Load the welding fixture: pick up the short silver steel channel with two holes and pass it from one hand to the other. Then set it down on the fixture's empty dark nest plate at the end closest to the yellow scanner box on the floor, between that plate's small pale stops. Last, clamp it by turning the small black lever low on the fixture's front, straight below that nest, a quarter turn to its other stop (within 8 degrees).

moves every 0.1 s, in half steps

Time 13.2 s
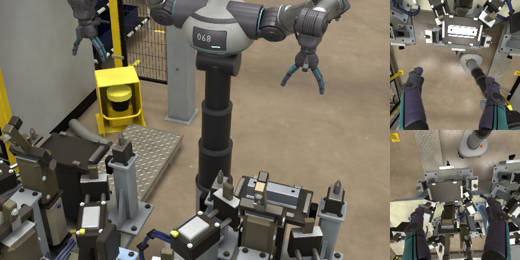C535 R424663575500600500594500467083t500450596i508549597m492549597e452607622 L569660525500600500406500534083t500550596i508451597m492451597e592622576

hold
R500504500 L500504500
R500516500e500516500 L500516500e500516500
R500532500e500534500 L500532500e500532500
R501544502e500542500 L501544502e501542502
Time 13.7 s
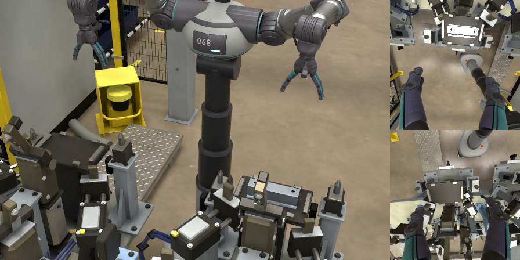C535 R424669575500600500594500467083t500450596i508549597m492549597e451611622 L569665525500600500406500533083t500550596i508451597m492451597e592626575

R501550502e499542498 L500548503e503544500
R500546500e499542498 L498546501e503544500
R500540500e500540500 L500540500e500542500
R500540500e500540500 L500538500e500540500
R498538501e500540500 L500538500e500540500
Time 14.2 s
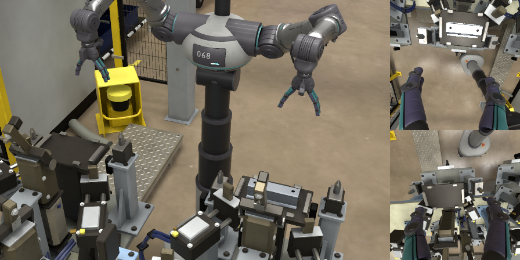C535 R424680575500600500594500467083t500450596i508549597m492549597e451622622 L569676525500600500406500533083t500550596i508451597m492451597e593638576

R500538503e500540500 L500538500e500540500
R501536502e501540502 L500538500e498540501
R500530500e501540502 L500530500e496538501
R500516500 L501516502
hold
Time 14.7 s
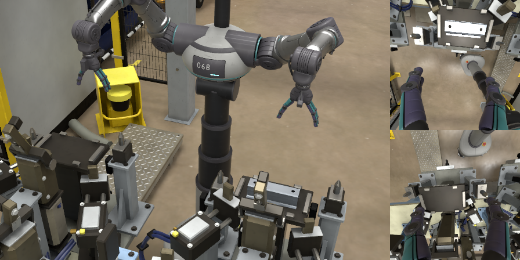C535 R424688575500600500594500467083t500450596i508549597m492549597e452632622 L569684525500600500406500534083t500550596i508451597m492451597e592647576

L500500500
hold
hold
L499502498500496500500t500499500i500501500m500501500
L499506496500490500500t500496500i500504500m500504500
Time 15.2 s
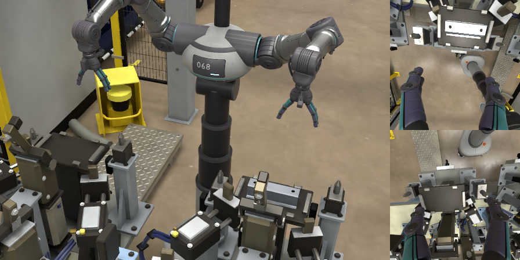C535 R424688575500600500594500467083t500450596i508549597m492549597e451632622 L569685525500600500405500531083t500549596i508451597m492451597e592647575

L499510493500484500500t500495500i500505500m500505500
L498512491500478500500t500495500i500505500m500505500
L497516490500474500500t500496500i500504500m500504500
L495518488500470500500t500496500i500505500m500505500
L495518485500468500500
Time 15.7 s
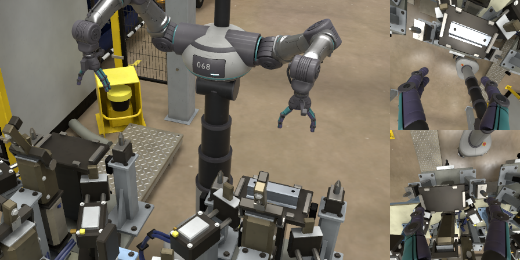C535 R424689575500600500594500467083t500450596i508549597m492549597e451632622 L568689522500600500400500508072t500542596i508459597m492459597e590648573

L497518484500468500500t500497500
L498520486500470500500t500491501i500508501m500508501
L498520486500470500500t500501500i500501500m500501500
L497520487500470500500t500499500i500502500m500502500
L495518485498470501500t500503499i500497499m500497499
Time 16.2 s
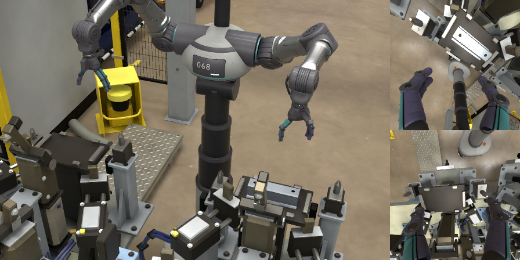C535 R424689575500600500594500467083t500450596i508549597m492549597e451632622 L568695517500600500402500479065t500539597i508463597m492463597e587650570

L495518485500468500500
L497520487500468500500
L497520487500470500500
L495518485500470500500
L495518485500468500500
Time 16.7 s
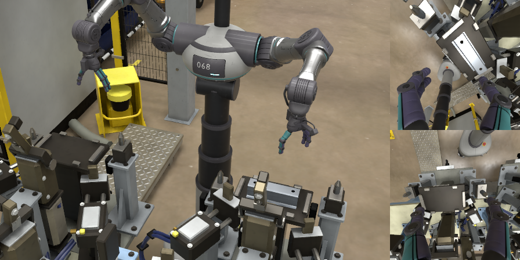C535 R424689575500600500594500467083t500450596i508549597m492549597e451632622 L566700513500600500413500451068t500540596i508461597m492461597e583652567

L495520485499468498500
L497520487499470498500
L497518487500470500500
L495518485500470500500
L495518485500470500500
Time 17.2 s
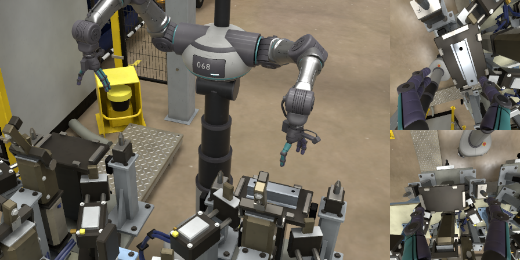C535 R424689575500600500594500467083t500450596i508549597m492549597e451632622 L565705509500600500431500428068t500540596i508461597m492461597e579656564

L497518487500468500500
L497520487498468501500
L495520485498470501500
L494518484500470500500
L495516485500472500500
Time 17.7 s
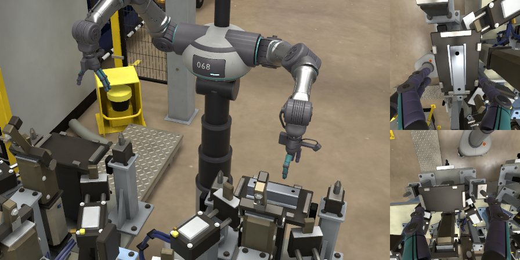C535 R424689575500600500594500467083t500450596i508549597m492549597e451632622 L564711505500600500455500411068t500540596i508461597m492461597e575661560

L497514490500476500500
L499512493500482500500
L498508494500488500500
L497502497500494500500
L500500500
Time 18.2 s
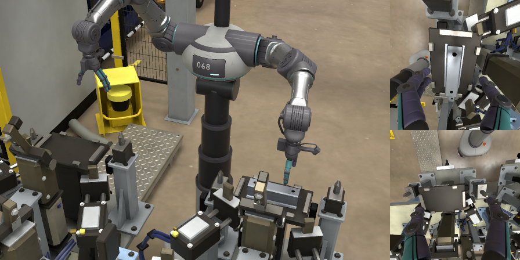C535 R424689575500600500594500467083t500450596i508549597m492549597e451632622 L564713504500600500466500406068t500540596i508461597m492461597e572664559

hold
hold
L501504502
L501512504
L501520504
L504526505
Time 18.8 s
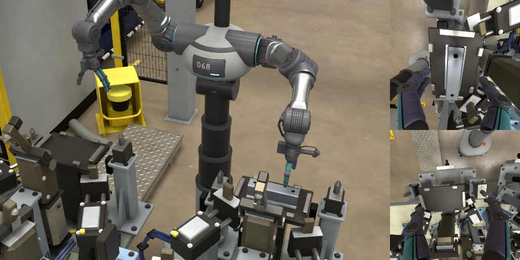C535 R424689575500600500594500467083t500450596i508549597m492549597e451632622 L564716504500600500466500406068t500540596i508461597m492461597e573664559

L504534505
L503538503
L501540502
L500538503
L498534501
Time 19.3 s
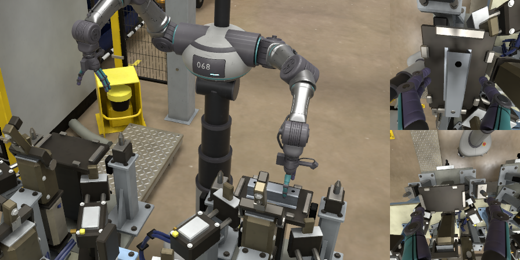C535 R424689575500600500594500467083t500450596i508549597m492549597e451632622 L564727505500600500466500406068t500540596i508461597m492461597e574668558

L498530501
L500522500
L500516500
hold
hold
